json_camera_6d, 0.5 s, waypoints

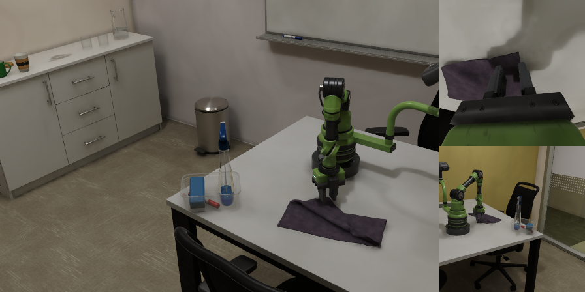R 366 170 1667, 6 89 46, 97 -15 17, 26. Camera 960, -6 -89 -46
{"arm": {"position": [0.366, 0.170, 1.667], "rotation": [-0.220, -0.438, 0.872, 0.974, -0.153, 0.168], "gripper": 0.026}}

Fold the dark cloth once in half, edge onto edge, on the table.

{"arm": {"position": [0.367, 0.183, 1.674], "rotation": [-0.221, -0.436, 0.872, 0.973, -0.152, 0.171], "gripper": 0.026}}
